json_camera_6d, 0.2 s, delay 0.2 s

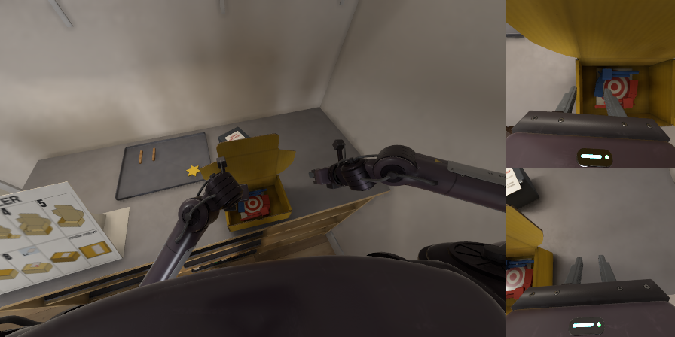R 237 19 631, -14 2 99, 97 -19 14, 30. L -74 100 578, -5 24 97, 99 -12 8, 52. Base. Head -9 54. Camera 1441, 0 -58 -82
{"right": {"position": [0.237, 0.019, 0.631], "rotation": [-0.188, -0.982, -0.005, 0.972, -0.187, 0.140], "gripper": 0.030}, "left": {"position": [-0.074, 0.100, 0.578], "rotation": [-0.133, -0.963, 0.236, 0.990, -0.117, 0.080], "gripper": 0.052}, "base": [0.000, 0.000, 0.000], "head": [-0.150, 0.950]}

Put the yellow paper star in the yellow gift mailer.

{"right": {"position": [0.236, 0.020, 0.630], "rotation": [-0.189, -0.982, -0.005, 0.972, -0.188, 0.139], "gripper": 0.030}, "left": {"position": [-0.142, 0.114, 0.564], "rotation": [-0.185, -0.946, 0.265, 0.980, -0.160, 0.114], "gripper": 0.068}, "base": [0.000, 0.000, 0.000], "head": [-0.151, 0.950]}
